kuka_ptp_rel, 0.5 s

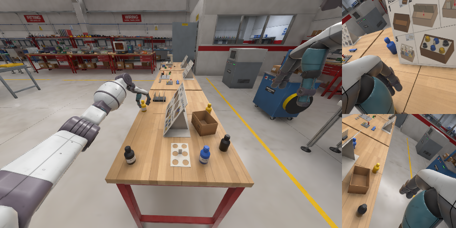R joints 114 51 -48 119 -108 108 -125, 645 -218 1290, 0 0 -100, 100 0 0, 119, tips 21 -14 152, 30 130 154, 6 130 155. L joints 91 37 -28 48 63 -75 -35, 959 495 969, 0 0 -100, -89 45 0, 49, tips 21 -24 153, 30 -93 154, 6 -93 154. Torso joints 440. Base. Head 17 33. Camera 220 27 1416, 80 25 -54, 30 -95 0

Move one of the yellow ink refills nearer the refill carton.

L: PTP_REL {A1 0.96, A2 1.09, A3 -2.41, A4 3.97, A5 -7.42, A6 2.02, A7 18.14}
L: GRIP(53.7)
L: SET_thumb({thumb_x -0.1, thumb_y 2.2, thumb_z 0.0})
L: SET_index({index_x 0.0, index_y -0.9, index_z 0.0})
L: SET_middle({middle_x 0.0, middle_y -1.2, middle_z 0.0})
